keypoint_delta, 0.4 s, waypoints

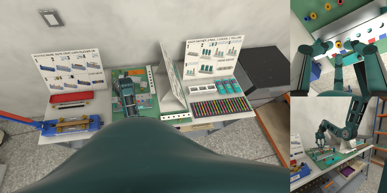R -132 733 395, 3 100 6, 67 3 -74, 27, tips 0 -22 153, 19 11 152, -19 11 153. Base. Head -7 62. Camera 874, 0 88 47, 100 0 0

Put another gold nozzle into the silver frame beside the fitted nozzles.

R501504567491501493500499484t500497500i503502500m497502500
